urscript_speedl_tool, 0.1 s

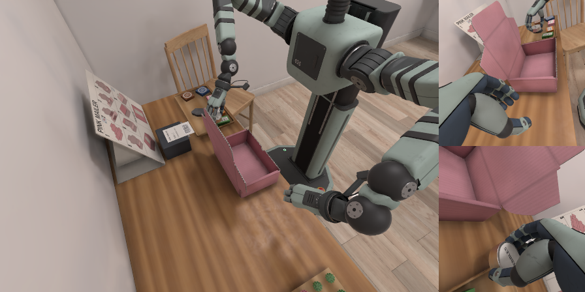R -49 632 696, -11 99 -9, -52 -13 -84, 44, tips 13 9 105, 18 64 105, 3 67 106, -11 63 102. L 189 555 285, 18 91 38, 91 0 -43, 31, tips 13 -18 104, 18 -60 105, 3 -61 105, -10 -62 102. Base. Camera 1528, -5 76 65, 100 6 0

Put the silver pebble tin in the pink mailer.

speedl(in_tool([0.160, 0.109, -0.029, -0.03, 0.09, -0.72]), a=5) # right
rq_move(165) # right
set_thumb([0.000, 0.000, 0.000]) # right
set_index([0.000, 0.000, 0.000]) # right
set_middle([0.000, 0.000, 0.000]) # right
set_ring([0.000, 0.000, 0.000]) # right
speedl(in_tool([-0.005, -0.002, 0.001, 0.00, 0.00, 0.00]), a=5) # left
rq_move(157) # left
set_thumb([0.000, 0.000, 0.000]) # left
set_index([0.000, 0.000, 0.000]) # left
set_middle([0.000, 0.000, 0.000]) # left
set_ring([0.000, 0.000, 0.000]) # left
set_base([0.000, 0.000, 0.00])
